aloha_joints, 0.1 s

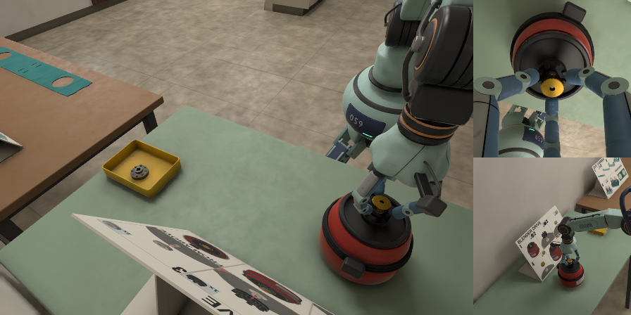R joints -33 29 75 -6 68 109, 472 302 156, 0 0 -100, 27 -96 0, 37, tips 0 -26 147, 23 13 146, -23 13 147. Torso joints 235. Camera 804 402 537, -37 -60 -71, -83 56 -4
[-0.574, 0.503, 1.316, -0.100, 1.184, 1.903, 0.26, 0.000, -0.026, 0.147, 0.023, 0.013, 0.146, -0.023, 0.013, 0.147, 0.235]

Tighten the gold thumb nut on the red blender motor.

[-0.572, 0.504, 1.315, -0.100, 1.184, 1.439, 0.27, 0.000, -0.027, 0.147, 0.023, 0.014, 0.146, -0.023, 0.013, 0.147, 0.235]
